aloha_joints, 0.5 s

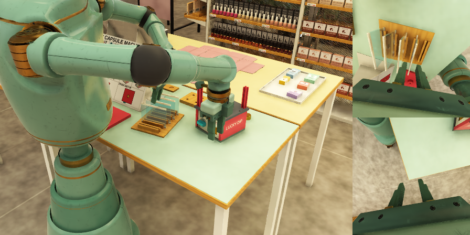R joints 99 24 -114 85 -106 81 -108, 507 -131 223, 0 0 -100, 61 80 0, 37. L joints 62 54 -90 124 106 -109 -97, 280 238 138, -24 11 -97, -41 -91 0, 24. Torso joints 415. Base. Camera 437 -1048 831, -5 85 -52, 100 5 0
[1.085, 0.938, -1.573, 2.157, 1.849, -1.901, -1.700, 0.21, 1.733, 0.418, -1.994, 1.478, -1.849, 1.420, -1.880, 0.33, 0.415, 0.000, 0.000, 0.000]

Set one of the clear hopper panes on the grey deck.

[1.026, 0.933, -1.576, 2.122, 1.771, -1.853, -1.732, 0.21, 1.733, 0.418, -1.994, 1.478, -1.849, 1.420, -1.880, 0.33, 0.415, 0.000, 0.000, -0.001]
